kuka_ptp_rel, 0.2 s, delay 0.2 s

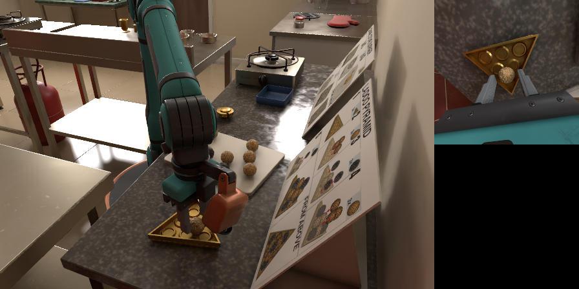R joints -1 1 106 0 72 -35, 658 12 44, 0 0 -100, -59 81 0, 47. Camera 1147 -57 528, -82 20 -53, 25 97 -2

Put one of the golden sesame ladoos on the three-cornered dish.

PTP_REL {A1 0.07, A2 0.00, A3 0.06, A4 0.00, A5 -0.06, A6 -0.07}
